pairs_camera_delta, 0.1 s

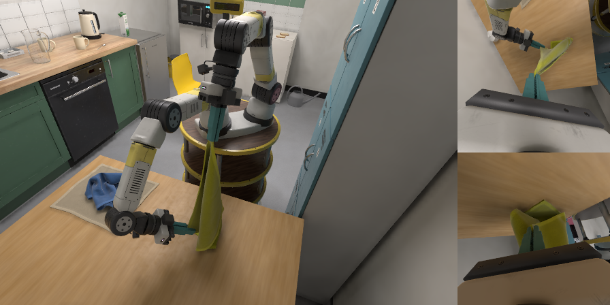R -139 285 883, 71 31 64, -37 -60 71, 3. L -45 -45 681, -20 93 31, 76 -5 64, 2. Camera 873, 8 -78 -62

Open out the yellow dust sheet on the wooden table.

R: position x=-13 y=-9 z=-12 rotation rx=-2.0 ry=+0.3 rz=+3.4 grip=-3 | L: position x=+2 y=+9 z=-8 rotation rx=-1.1 ry=-2.1 rz=+0.1 grip=-2
